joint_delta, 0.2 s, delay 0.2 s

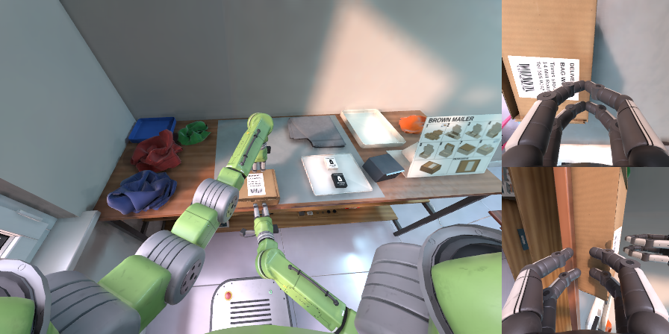R joints -48 -49 35 101 106 58 -124, 419 -66 36, 90 3 -44, 44 1 90, 23, tips 18 -25 147, 18 14 147, -18 13 147, -18 -15 147. L joints -28 40 28 34 45 -127 -106, 597 -74 97, 0 0 -100, 100 3 0, 0, tips 18 4 146, 18 -6 146, -18 -4 146, -18 6 146. Torso joints 698. Base. Head -4 52. Camera 108 -7 738, 61 -4 -79, -7 -100 0

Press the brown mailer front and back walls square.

R500500500500500500500483t500509500i500491500m500491500r500510500 Lt500479487i500531481m500530481r500470481 B500500500 E500500
